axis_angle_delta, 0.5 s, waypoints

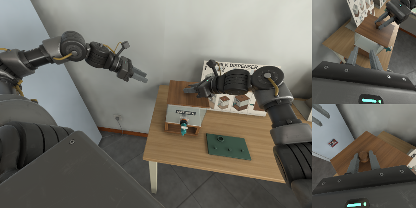R 601 232 258, 9 81 -57, 99 -11 -1, 29. L 495 410 304, 61 -55 -58, -67 -74 0, 34. Base. Camera 115 50 654, 56 43 -71, 61 -79 0

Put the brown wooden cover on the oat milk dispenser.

right position: 0.1 0.3 -0.6; rotation: -0.90 0.43 0.02 0.7; gripper: 0.0
left position: 0.0 0.0 0.0; rotation: 0.32 0.69 0.65 0.2
base: 0.0 0.0 0.0
